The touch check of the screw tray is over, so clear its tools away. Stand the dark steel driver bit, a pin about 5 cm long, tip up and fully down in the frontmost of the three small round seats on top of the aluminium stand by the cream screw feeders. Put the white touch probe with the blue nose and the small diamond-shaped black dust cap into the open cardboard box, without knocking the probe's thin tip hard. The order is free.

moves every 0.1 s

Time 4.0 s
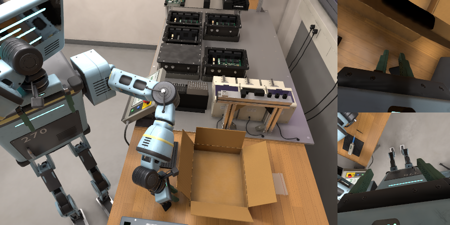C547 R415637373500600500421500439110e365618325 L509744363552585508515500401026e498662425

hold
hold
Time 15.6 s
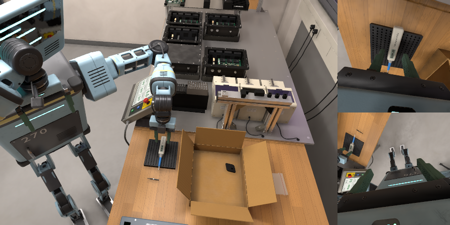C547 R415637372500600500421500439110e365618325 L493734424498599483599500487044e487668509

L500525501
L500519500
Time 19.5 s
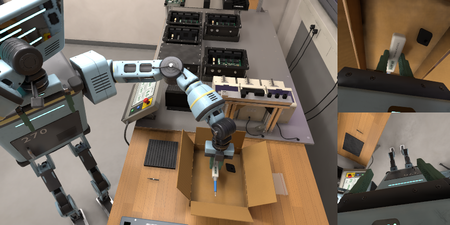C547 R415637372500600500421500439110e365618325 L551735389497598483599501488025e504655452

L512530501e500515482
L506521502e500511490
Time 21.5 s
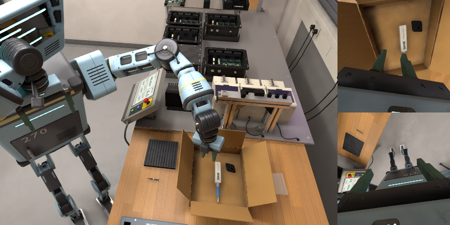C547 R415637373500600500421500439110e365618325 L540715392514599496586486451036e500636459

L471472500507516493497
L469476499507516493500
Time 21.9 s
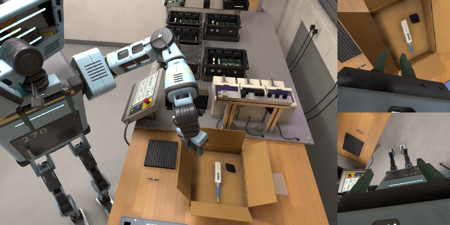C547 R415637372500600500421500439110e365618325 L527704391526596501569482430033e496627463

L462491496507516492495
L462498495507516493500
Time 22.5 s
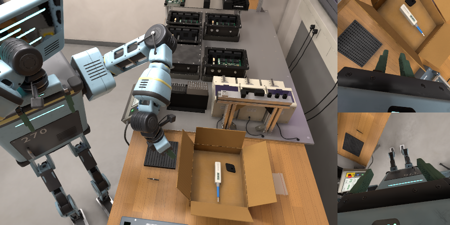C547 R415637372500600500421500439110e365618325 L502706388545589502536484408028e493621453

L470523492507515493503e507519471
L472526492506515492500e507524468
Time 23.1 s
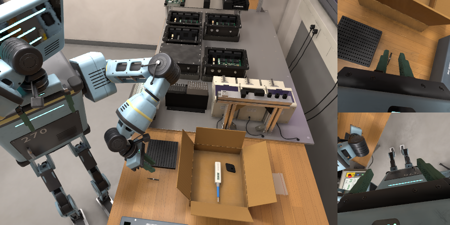C547 R415637373500600500421500439110e365618325 L484724383561579496499496400026e496638431

L488522498504510495500e502530483
L494512500502505497500e502520493
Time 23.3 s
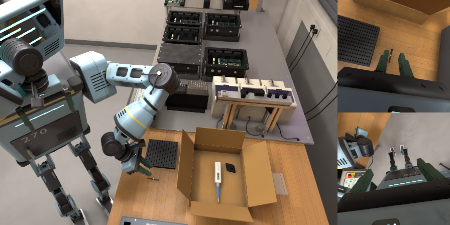C547 R415637372500600500421500439110e365618325 L481730383563577494491499400026e497645427

L498503500e501507499
hold
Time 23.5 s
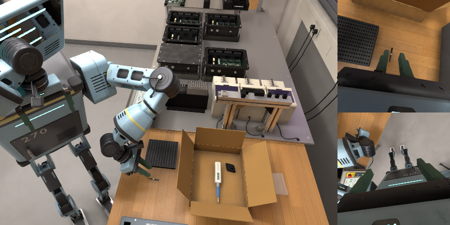C547 R415636373500600500421500439110e365617326 L481730383564576493490499401026e497647427

hold
L502514501500501500495e502511499
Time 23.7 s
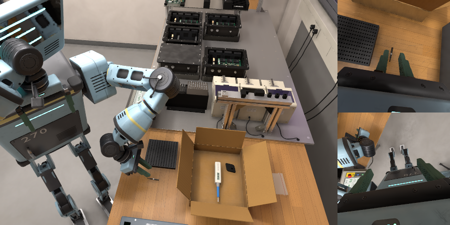C547 R415637372500600500421500439110e365618325 L481730383564577493490500401026e497647427

L503528502500501500492e503524498
L503530502e502527497
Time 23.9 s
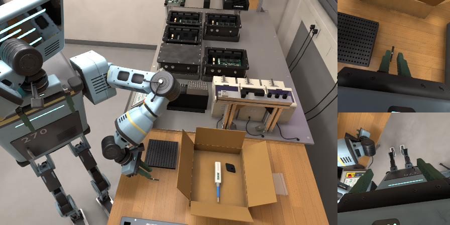C547 R415637372500600500421500439110e366618325 L481737383564577493489500401018e498652426

L501524500e501522498
L499519500e501520499
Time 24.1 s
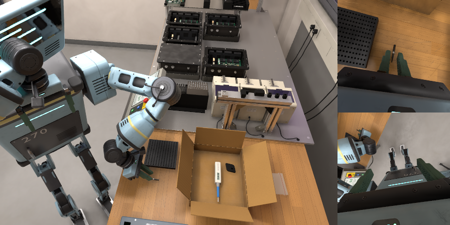C547 R415637373500600500421500439110e365618325 L482742383564577493489500401018e498657426

L500511499
L500506500
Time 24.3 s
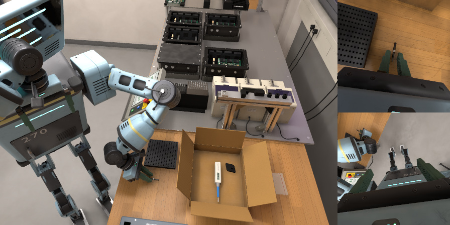C547 R415637372500600500421500439110e365618325 L482745383564577493489500401018e498660426

L500502500
hold
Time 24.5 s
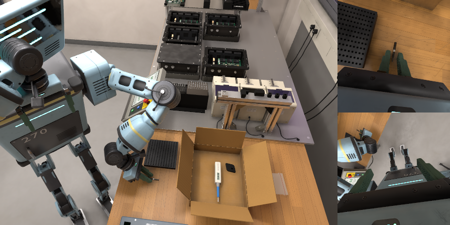C547 R415637373500600500421500439110e365618325 L482746383564577493489500401018e498660426

L500500500500500500482
hold
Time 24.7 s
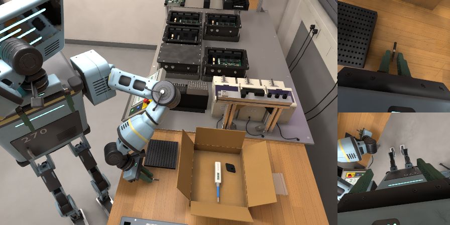C547 R415637372500600500421500439110e365618325 L482746383564577493489500401016e498660426

hold
hold
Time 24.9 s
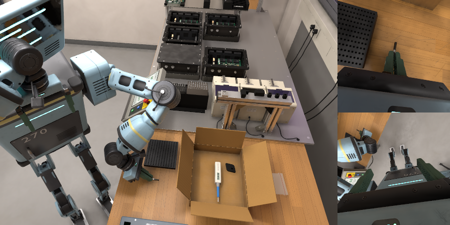C547 R415637372500600500421500439110e365618325 L482746383564577493489500401004e498660426

L500498500
L500489500
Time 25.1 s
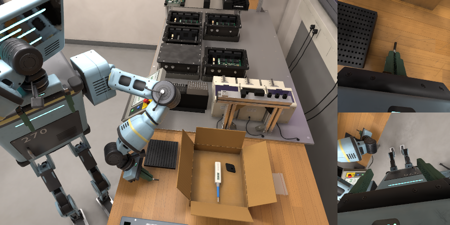C547 R415637372500600500421500439110e365618325 L482745383564577493489500401004e498660426

L500479500
L500475500
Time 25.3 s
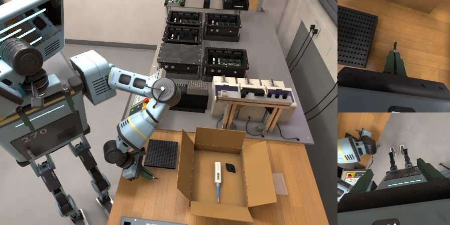C547 R415637372500600500421500439110e365618325 L482741383564577492489499401004e498657427

L500477501e502487508
L500486500
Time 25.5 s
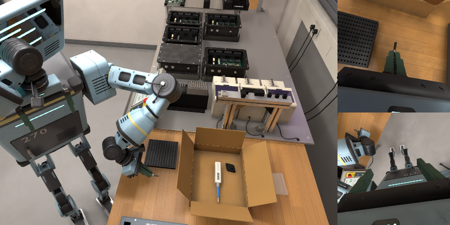C547 R415637372500600500421500439110e365618325 L482735383564577492489499401004e499654429

hold
hold
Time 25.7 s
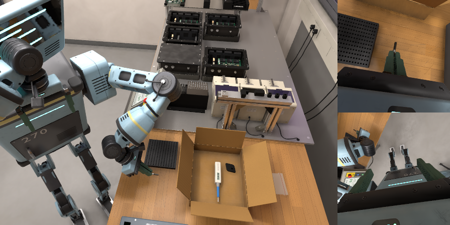C547 R415637373500600500421500439110e365618325 L482734383564577493489500401004e499653429

hold
L502491501497497500500
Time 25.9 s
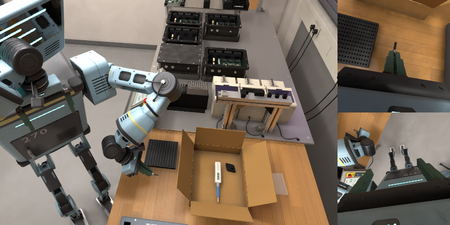C547 R415637372500600500421500439110e365618325 L482734383564577493489500401004e499653429

L505480502493493500500
L508471503490490501500
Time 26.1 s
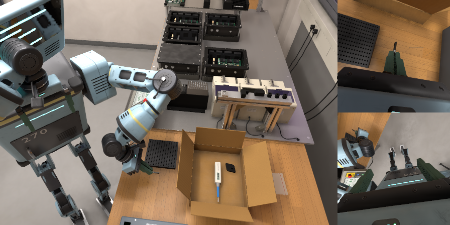C547 R415637372500600500421500439110e365618325 L483730384564576492494494400004e499651431

L511467504488488501500e506488528
L514466506487487500500e504487528
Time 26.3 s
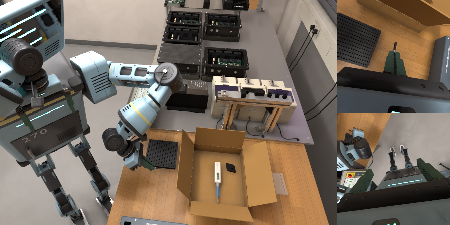C547 R415637372500600500421500439110e365618325 L485723384564576491503485401004e501648438

L517468508487487500500e500478527
L518470510488487500500
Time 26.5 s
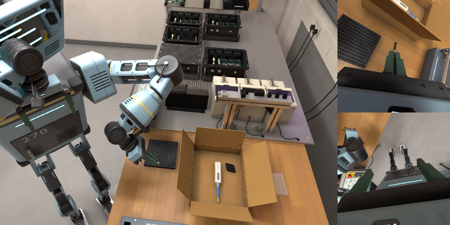C547 R415637372500600500421500439110e366618325 L489716386565575490513476404004e501644444

L520468510487487500500
L521472512487487501500
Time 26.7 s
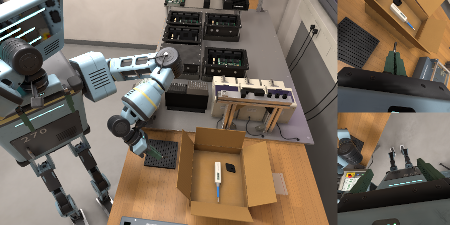C547 R415637372500600500421500439110e365618325 L493709389566574489523466409004e501641452

L523473513487487500500
L524475514487487500500
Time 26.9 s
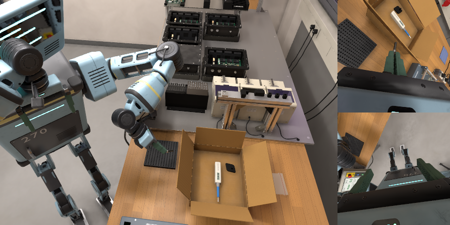C547 R415637373500600500421500439110e365618325 L498702391567574488532457415004e501640460

L525476514487487500500e499509537
L526477516487486500500
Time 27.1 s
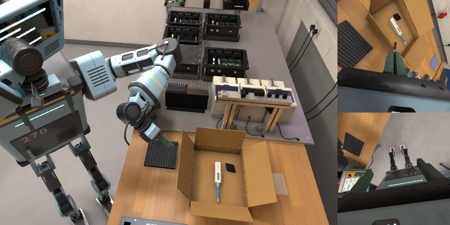C547 R415637372500600500421500439110e365618325 L504697394567573487540449424004e501642469

L527479517487486500500
L527480516487487500500
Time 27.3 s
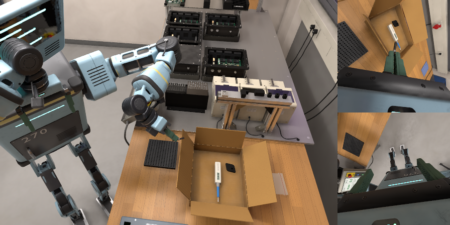C547 R415637373500600500421500439110e365618325 L510692398569572487548442434004e500644477

L528482517487487500500
L529482518487487500500
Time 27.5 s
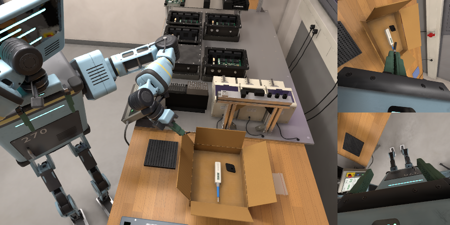C547 R415637373500600500421500439110e365618325 L516688402570571487554436446004e499646483

L529483518488487500500
L530484519488487500500
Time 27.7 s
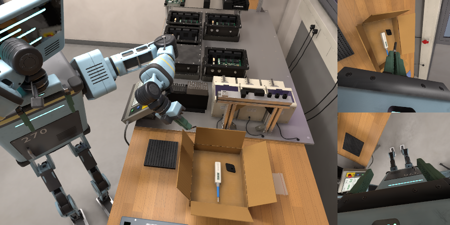C547 R415637373500600500421500439110e365618325 L522684406571570487560432458004e497649489

L530485519487487500500
L530487519487487500500
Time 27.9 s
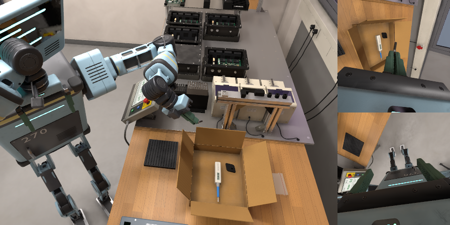C547 R415637372500600500421500439110e365618325 L529681410572569487563428471004e496652494

L530488520487487500500
L530488520487487500500
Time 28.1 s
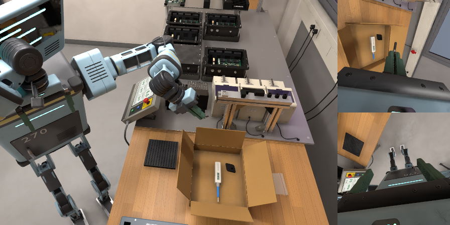C547 R415637372500600500421500439110e365618325 L536678415573568488566426485004e494655497

L530489519487487500500
L531491519487487500500
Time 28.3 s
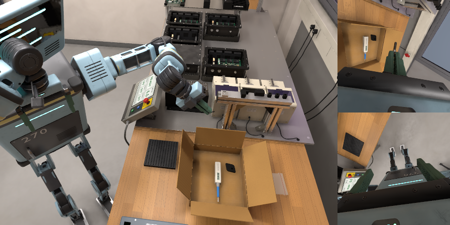C547 R415637373500600500421500439110e365618325 L543676419574567488567426499004e493657500

L531491519487487500500
L531492520487487500500
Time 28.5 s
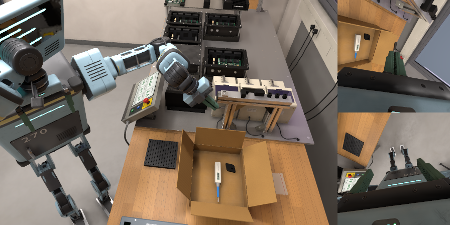C547 R415637372500600500421500439110e365618325 L550674423574566489567427513004e492658502

L531492520487487500500
L531493520487487500500
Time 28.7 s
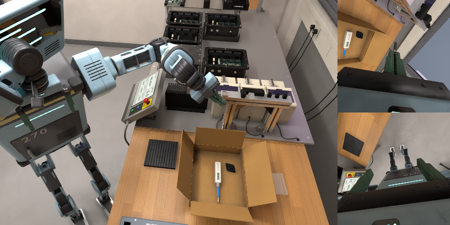C547 R415637372500600500421500439110e365618325 L557672428575565490565429527004e491660503

L531493519487487500500
L532494519487487500500
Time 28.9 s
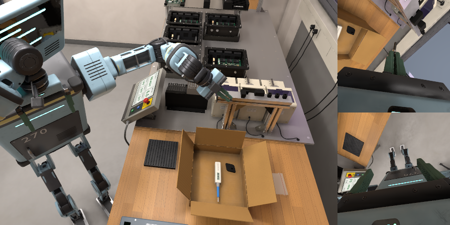C547 R415637372500600500421500439110e365618325 L564671432576565491562433541004e491660503

L532495519487487500500
L532496519487487500500
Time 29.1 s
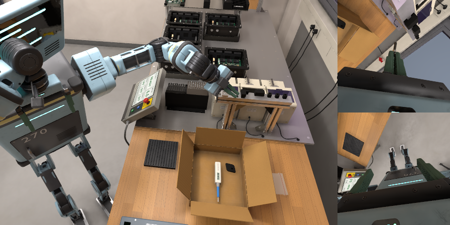C547 R415637372500600500421500439110e365618325 L571670436576564492557438554004e491660503

L532497519487487500500
L532498518487487500500
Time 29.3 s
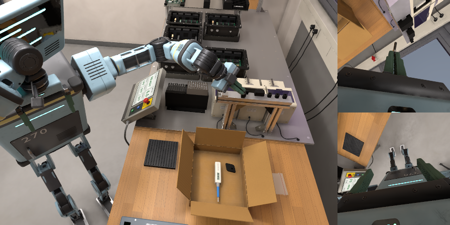C547 R415637373500600500421500439110e365618325 L578669441577564494552444565004e492659502

L533498518487487500500
L533499517487487500500
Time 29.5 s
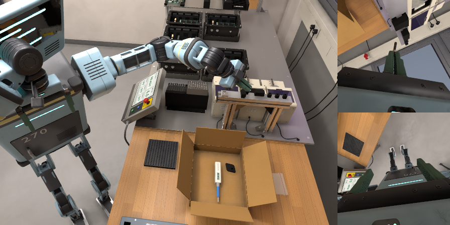C547 R415637372500600500421500439110e365618325 L586669445577563495545452575004e493657501

L533501515488488500500e507492489
L531503511492491500500e509493486
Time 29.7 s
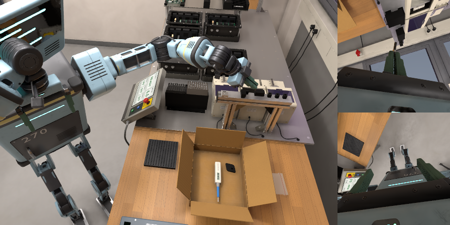C547 R415637372500600500421500439110e365618325 L593669448577563496537460584004e494655498

L527505507496495500500
L516503502
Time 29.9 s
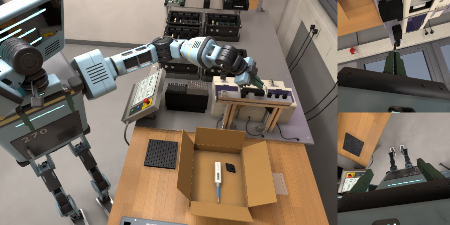C547 R415637373500600500421500439110e365618325 L600670450577563497533463587004e496653495

hold
L500500500
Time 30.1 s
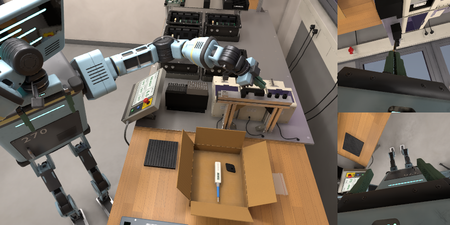C547 R415637372500600500421500439110e365618325 L601670450578563497533463587004e496653494

hold
L501501500
